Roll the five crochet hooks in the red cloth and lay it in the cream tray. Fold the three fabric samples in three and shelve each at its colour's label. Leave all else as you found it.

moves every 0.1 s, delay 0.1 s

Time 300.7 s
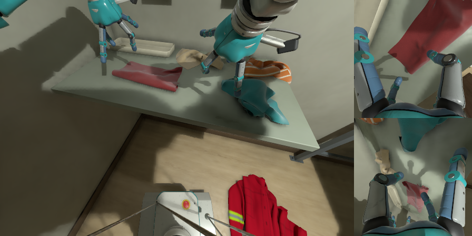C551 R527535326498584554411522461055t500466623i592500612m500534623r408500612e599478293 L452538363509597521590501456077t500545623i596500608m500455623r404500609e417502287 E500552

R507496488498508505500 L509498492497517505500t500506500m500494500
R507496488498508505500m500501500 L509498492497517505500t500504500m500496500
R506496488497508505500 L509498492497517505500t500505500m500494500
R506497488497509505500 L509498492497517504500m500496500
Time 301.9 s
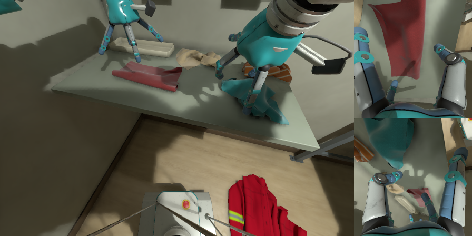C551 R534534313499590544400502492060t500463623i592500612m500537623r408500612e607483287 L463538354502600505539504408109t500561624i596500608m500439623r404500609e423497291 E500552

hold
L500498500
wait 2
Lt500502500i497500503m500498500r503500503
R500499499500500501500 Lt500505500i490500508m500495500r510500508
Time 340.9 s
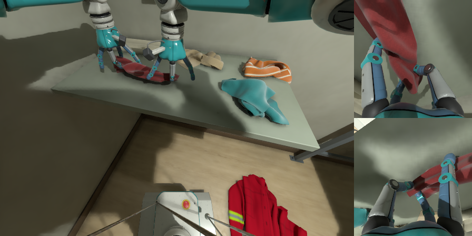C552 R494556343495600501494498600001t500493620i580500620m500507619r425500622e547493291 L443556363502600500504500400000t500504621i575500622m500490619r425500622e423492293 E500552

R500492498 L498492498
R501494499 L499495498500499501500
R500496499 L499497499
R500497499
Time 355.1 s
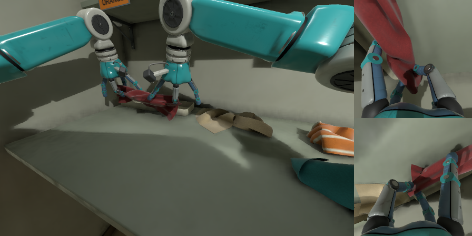C523 R497522342493593535504465594001t500493619i583500619m500507619r425500622e562491289 L446522364506595530497530405000t500503621i575500622m500490619r425500622e403498293 E505524

hold
hold
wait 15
R501499501 L501499501
R501500503501500500500 L502501503501500500500
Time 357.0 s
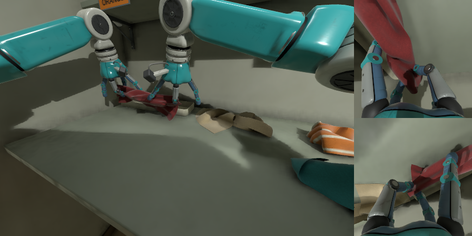C523 R497522342493593535504465594001t500493619i583500619m500507619r425500622e562491289 L446522364506595530497530405000t500503621i575500622m500490619r425500622e403498293 E505524

R502500506 L503501506
R503500508502500500500 L502502508502500501500
R503500509 L503502509
R503501508502500500500 L503503508502500500500
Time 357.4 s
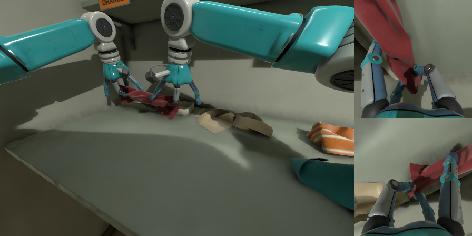C523 R498523345493593537504463593001t500493619i583500619m500507619r425500622e562490289 L447523366506595532497532405000t500503621i575500622m500490619r425500622e405498294 E505524

R503501508 L503502509502500500500
R503501509502500500500 L502502509502500501500
R503500509 L503501509502500501500
R503500509 L503502508502499501500
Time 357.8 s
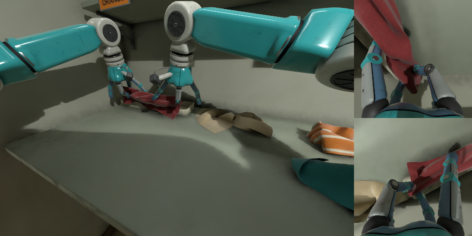C523 R499524349493592539504461592001t500493619i583500619m500507619r425500622e562490289 L448525371505594534497534406000t500503621i575500622m500490619r425500622e407497295 E505524

R503500509502500500500 L503501509
R503501509 L503500509502500500500
R503501509502500501500 L503500509502500501500
R502500509 L503500509
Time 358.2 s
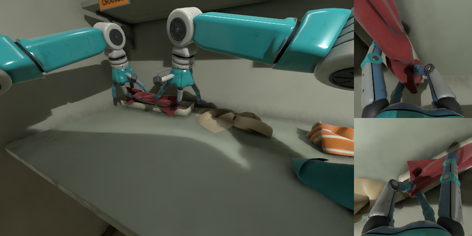C523 R501525354493591541504459591001t500493619i583500619m500507619r425500622e561490289 L450526375504593536497536407000t500503621i575500622m500490619r425500622e410496297 E505524

R503500509501500501500 L504499509502500501500
R502499509501500501500 L503499509
R502500509502500501500 L503501509
R502502508 L503501509502500500500
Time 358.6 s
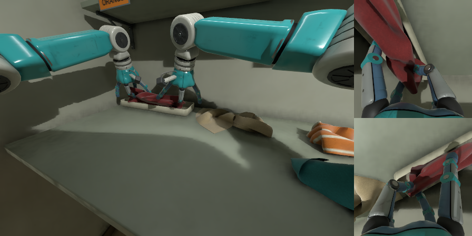C523 R502526358492590542504458591001t500493619i583500619m500507619r425500622e561489289 L451526379503593538497538408000t500503621i575500622m500490619r425500622e414494298 E505524

R502503508502500500500 L504502508
R501502508 L503503507502500500500
R502504507502500499500t500520485 L504505506
R502505506502500499500 L504506505501501500500
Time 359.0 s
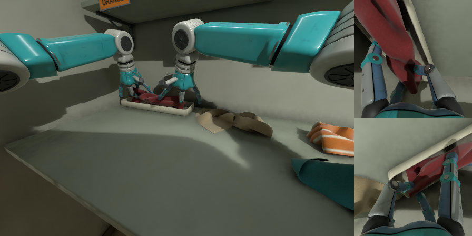C523 R502527362492589544504456590001t500493619i583500619m500507619r425500622e559489289 L453528383503592540497540408000t500503621i575500622m500490619r425500622e418493299 E505524

R501506506502500499500 L504506505501502500500
R502507506502500499500 L505505505502502500500
R502505507502500499500 L506504506
R504504508502501499500 L505503506502501500500
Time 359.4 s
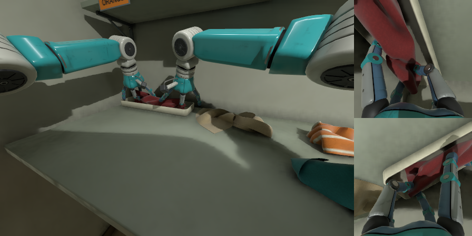C523 R503531365493588547504453588001t500493619i583500619m500507619r425500622e558489289 L454532386504591541495541409000t500503621i575500622m500490619r425500622e421493300 E505524

R504503508502500500500 L505502507502501500500
R504502507502500500500 L505502507502501500500
R503501506 L505500506
R502500505501500499500 L503499504
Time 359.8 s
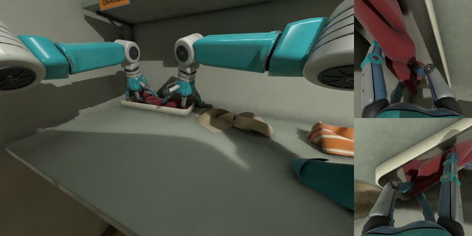C523 R505533369494587549504451587001t500493619i583500619m500507619r425500622e556489289 L457533390504590543494543410000t500503621i575500622m500490619r425500622e425492300 E505524

L501499502501500500500
R500499500501500500500
hold
hold
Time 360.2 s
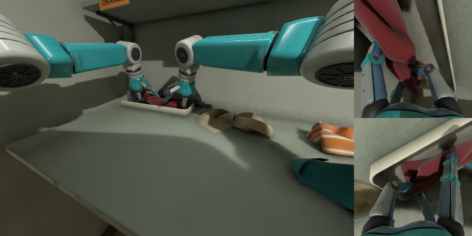C523 R505533371494586550504450587001t500493619i583500619m500507619r425500622e555489289 L458534391504590544493544411000t500503621i575500622m500490619r425500622e427491301 E505524

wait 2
L500498499
R500498499t500517487i503500498m500473478r498500499 Lt500480483i502500499m500526480r498500499
R500497499t500507495i504500497m500486490r490500495 Lt500492493i509500495m500515492r491500495
Rt500490502i508500494m500507501r485500491 L500497499t500511501i517500490m500496502r483500490
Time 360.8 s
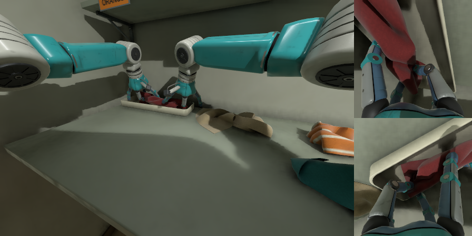C523 R505533371494586550504450587001t500493619i583500619m500507620r424500622e555489289 L458534391504590544494544411000t500503621i576500621m500490619r424500621e427491301 E505524

R500496499t500485504i513500490m500515504r486500491 L500496499t500518502m500488504
R499495499t500484504m500517504r489500492 L500494499t500518503i511500492m500486505r489500493
R499495499t500485502m500518503r492500494 L501494498t500517502i508500494m500484504r492500494
R499494498t500492501i503500497m500510501 L501493498t500509500m500490501
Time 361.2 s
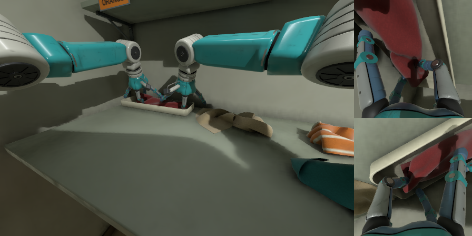C523 R505532371494586550504450587028t500479623i593500611m500520623r409500612e555489289 L458532391504590544493545411027t500520623i592500612m500480623r408500612e427491301 E505524

R500492498501500499500i502500498m500505500r496500497 L500492498501500499500t500504500
R500489497503501499500i501500499 L499489497503500498500t500501500m500498500
R500486494505501498500 L498487494504500498500
R500485492505501498500t500501500 L497485493505501498500
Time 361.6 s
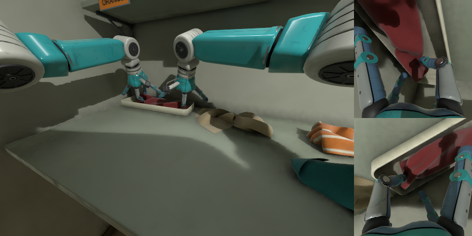C523 R505529370496585553504447585041t500473624i596500609m500527623r404500608e557488289 L458529390506588547494547412040t500527623i597500608m500473623r404500609e424491300 E505524

R500486490505501498500 L497486491506501498500
R500488487506500498500t500500499m500501500 L497488489506500498500t500501500m500499500
R501489485506500497500e514501501 L497490488506500497500
R501490485504501497500t500498500m500502500 L498491487505501497500t500502500m500498500
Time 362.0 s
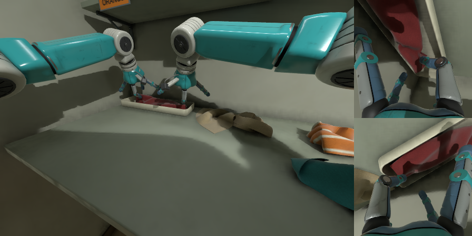C523 R505523365499580560502440580041t500473623i596500608m500527623r404500608e562490289 L457524386509584554495555416041t500527623i596500608m500473624r404500609e416496298 E505524

R501490485504501498500 L498492486504501498500t500501500
R502493484504501498500t500498500m500502500 L499493486504500498500t500502500m500498500
R503495484503501498500 L499494486504500498500
R502496483502501498500t500497500m500502500 L499496485504500499500t500502500m500498500
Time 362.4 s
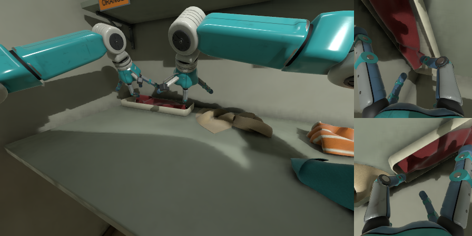C523 R506520359502576565501435576044t500471623i596500608m500529623r404500608e567490289 L456521381512579560497560420045t500529623i596500608m500471624r404500609e409501294 E505524

R503497484503501498500t500498500m500502500 L499496485504500499500t500502500
R503497486t500498500m500502500 L500497487t500502500m500498500
R501497489501500499500 L500498490502500499500e492503496
R500498492 L501498493
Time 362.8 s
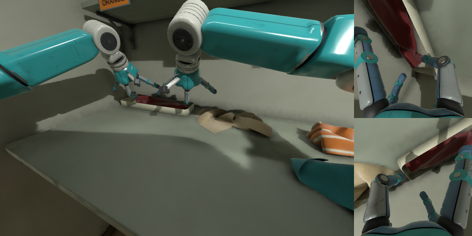C523 R507519353505574567501433574049t500469623i596500608m500531623r404500608e570492289 L456520375513576563498564423049t500531623i596500608m500469624r404500609e404504291 E505524

R500499496501500500500
hold
R500499500500500500500
hold
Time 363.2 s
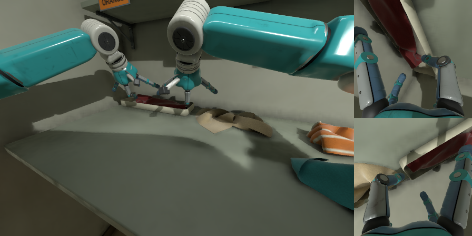C523 R507519352505574568501432574050t500469623i596500608m500531623r404500608e571493289 L456520374513576564498565424050t500532623i596500608m500469624r404500609e402505290 E505524

R500498499
E493503
E470509
E437518
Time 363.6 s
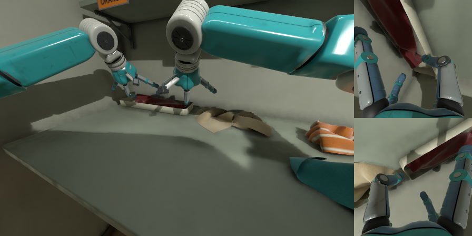C524 R505519352504574567499432574050t500469623i596500608m500531623r404500608e570492290 L454520373512576564499565424050t500532623i596500608m500469624r404500609e402504289 E504524

E403527
E379534
E370536
E377534
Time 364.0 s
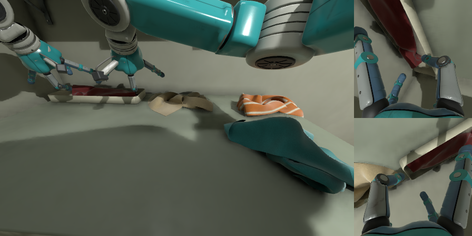C530 R454516345476574563470433567050t500469623i596500608m500531623r404500608e538490314 L398517344486576564530565430050t500532623i596500608m500469624r404500609e384502245 E480531

E399528
E433519
hold
hold
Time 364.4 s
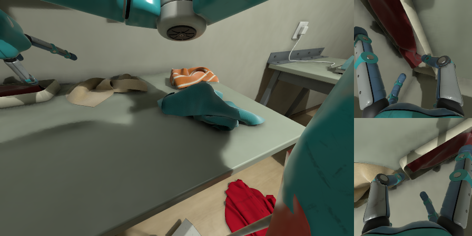C537 R410514318453574548445433549050t500469623i596500608m500531623r404500608e499487323 L359514294461576553556565448050t500532623i596500608m500469624r404500609e386499199 E457538

hold
hold
hold
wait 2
B494500495
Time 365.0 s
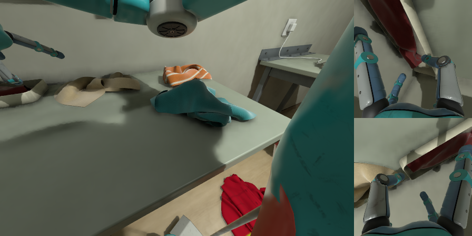C537 R407513315451574547444433548050t500469623i596500608m500531623r404500608e496487323 L357514290460576551557565449050t500532623i596500608m500469624r404500609e387499196 E455538

B480500484
B466501472
L504495498 B457500464
B455499461
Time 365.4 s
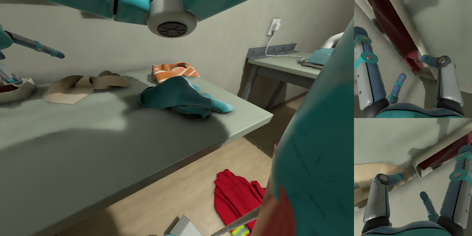C537 R408513315451574547444432548050t500469623i596500608m500531623r404500608e494487325 L357514290460576552557565449050t500532623i596500608m500469624r404500609e385499196 E455538

R500500501 L500500501500501500500 B461498461
L500499500 B473497468
hold
hold
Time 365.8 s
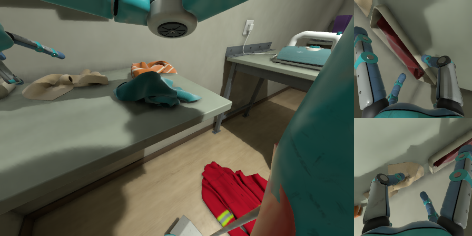C537 R407513316451574547444432548050t500468623i596500608m500531623r404500608e495487324 L357514291460576552556565449050t500532623i596500608m500469624r404500609e387499196 E455538

R498500501 L499500501
R500497497
L501496497
hold
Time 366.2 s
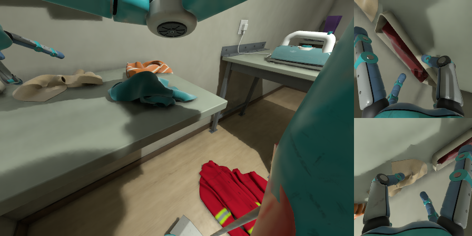C537 R407513315451574547444432548050t500468623i596500608m500531623r404500608e496487323 L357514290460576552556565449050t500532623i596500608m500469624r404500609e387499196 E455538

hold
hold
hold
hold
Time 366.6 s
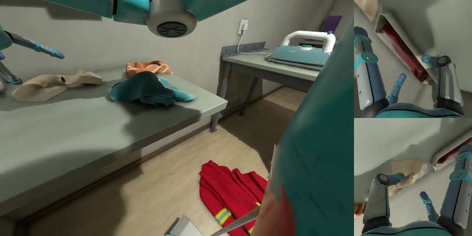C537 R407513315451574547444432548050t500468623i596500608m500531623r404500608e496487323 L357514290460576552556565449050t500532623i596500608m500469624r404500609e387499195 E455538

B500500500
L501499499
Re501499499 Le501498499
R501499499e502497499 Le502496499
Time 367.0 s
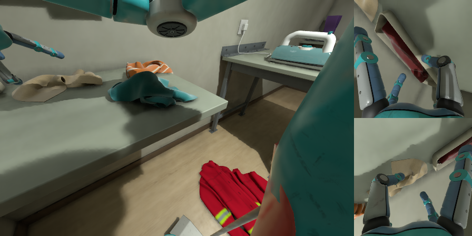C537 R407514315451574547444433548050t500468623i596500608m500531623r404500608e496487323 L357514290460576552557565449050t500532623i596500608m500469624r404500609e387499195 E455538

Re502495498 Le503495499
Re502495498 Le504495499
Re502494497 L500500500e504493498
Re503493497 Le504492498
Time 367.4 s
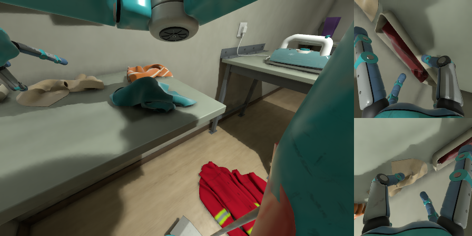C537 R407518315451574547444432548050t500468623i596500608m500531623r404500608e497489323 L357518290460576552557565449050t500532623i596500608m500469624r404500609e388501195 E455538

Re503492497 Le505491497
R500500499e503491496 Le505490497
Re503490495 L501499499e506489497
Re504489495 Le506488498
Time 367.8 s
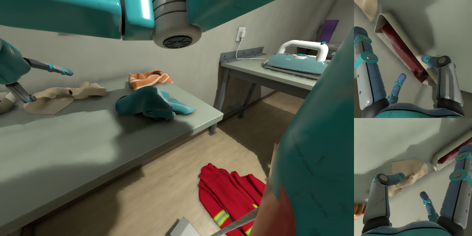C537 R407525315451574547444432548050t500468623i596500608m500531623r404500608e498493321 L357526291460576552557565449050t500532623i596500608m500469624r404500609e390504194 E455538

R501499500e504488495 Le506487498
Re504488495 Le506487498
Re503488495 Le506487499
Re503489494 Le506487499
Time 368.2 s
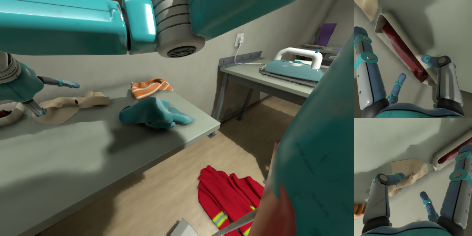C537 R407535316452574547444433548050t500468623i596500608m500531623r404500608e499497319 L357535291460576552556565449050t500532623i596500608m500469624r404500609e392508193 E455538

R501498499e502488494 Le506487499
Re502488494 Le506487500
Re502488494 Le506487500
Re502488493 Le506486500
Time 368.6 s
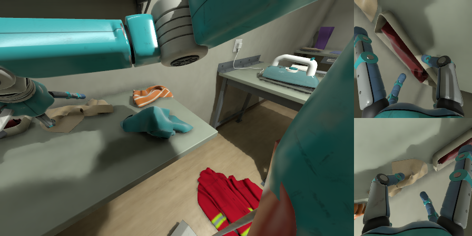C537 R407543316452574547444433548050t500468623i596500608m500531623r404500608e500500317 L357544291460576552556565449050t500532623i596500608m500469624r404500609e395511193 E455538

Re501487493 Le506485501
Re501487493 Le506485501
Re501487493 L501498499e506486501
Re500487492 Le506486502
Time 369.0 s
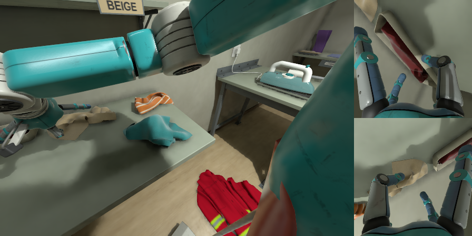C537 R407553316452574547444433548050t500468623i596500608m500531623r404500608e501504314 L357553291460576552557565449050t500532623i596500608m500469624r404500609e397514193 E455538

Re500487492 Le506485502
R501498499e500488493 Le506486502
Re500490494 Le505489502
Re500493495 Le504492502
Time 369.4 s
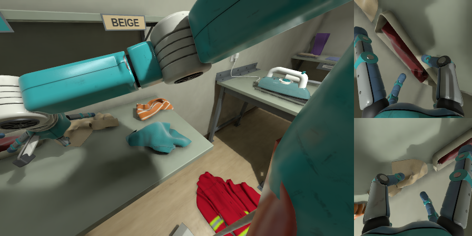C537 R407561316451574547444432548050t500468623i596500608m500531623r404500608e501507310 L357562291460576552557565449050t500532623i596500608m500469624r404500609e400516194 E455538

R501497500e500494496 L500497500e502493502
Re500495498 Le501494501
L501496500
hold
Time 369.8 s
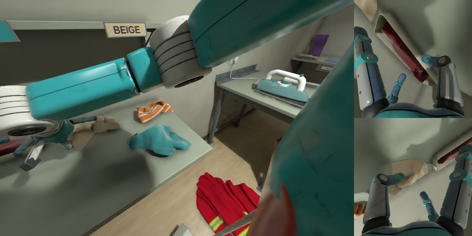C537 R407564316451574547444432548050t500468623i596500608m500531623r404500608e501507309 L357565291460576552556565449050t500532623i596500608m500469624r404500609e401516195 E455538

hold
R501496499 L501497499
R508493499500498499500 L503495496501500499500
R516490498499496497500 L506493492503500497500
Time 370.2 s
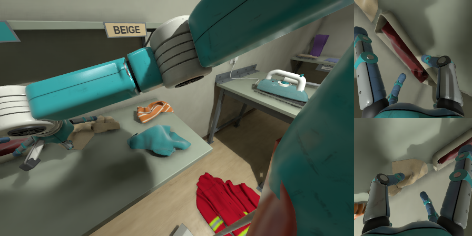C537 R407564315451574547443433548050t500468623i596500608m500531623r404500608e501507309 L357565291460576552557565449050t500532623i596500608m500469624r404500609e401516195 E455538

R526485498499493495500 L510490489504499496500
R533481498499491494500 L513490486505499494500
R537482500498490494500 L514488485506499493500
R538485502498489494500 L514488484507499493500
